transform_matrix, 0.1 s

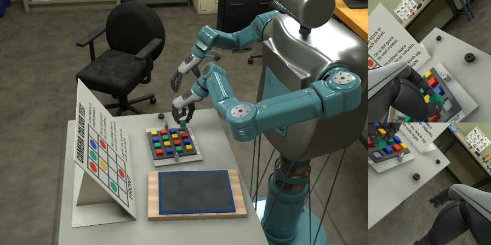R 353 -323 78, -11 0 -99, 99 0 -11, 96, tips 15 -12 123, 21 106 124, 4 106 125. L 445 -112 69, 0 1 -100, -100 8 0, 7, tips 16 -31 124, 16 -61 125, 7 -45 62. Base. Camera 837 1112 1024, -25 -76 -60, -95 30 2
right matrix: -0.001 0.994 -0.109 0.353 1.000 0.001 0.001 -0.323 0.001 -0.109 -0.994 0.078; gripper: 0.096; thumb: 0.015 -0.012 0.123; index: 0.021 0.106 0.124; middle: 0.004 0.106 0.125
left matrix: -0.080 -0.997 -0.004 0.445 -0.997 0.080 0.008 -0.112 -0.008 0.005 -1.000 0.069; gripper: 0.007; thumb: 0.016 -0.031 0.124; index: 0.016 -0.061 0.125; middle: 0.007 -0.045 0.062
base: 0.000 0.000 0.000

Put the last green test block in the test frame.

right matrix: -0.001 0.994 -0.109 0.353 1.000 0.001 0.002 -0.323 0.002 -0.109 -0.994 0.077
left matrix: -0.082 -0.997 -0.001 0.445 -0.997 0.082 0.003 -0.113 -0.003 0.001 -1.000 0.061; gripper: 0.000; thumb: 0.017 -0.043 0.120; index: 0.017 -0.050 0.121
